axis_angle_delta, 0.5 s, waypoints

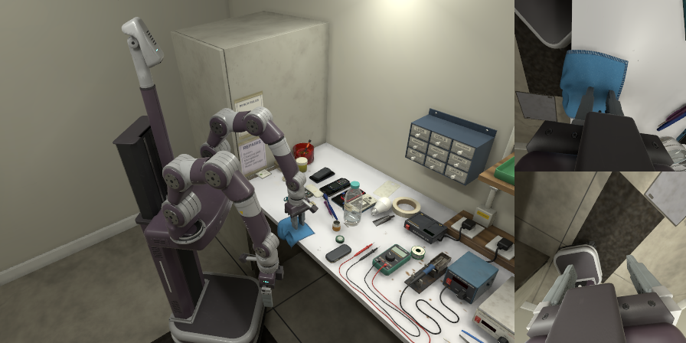R 367 -272 28, 0 0 -100, 0 -100 0, 94. L 420 80 13, 1 0 -100, 72 70 1, 25. Camera 563 -998 1030, -22 80 -56, 97 20 -9

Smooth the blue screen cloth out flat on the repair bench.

right position: 0.0 0.0 0.0
left position: -1.6 -1.1 -0.4; rotation: 0.10 -0.24 0.96 1.3; gripper: 2.6
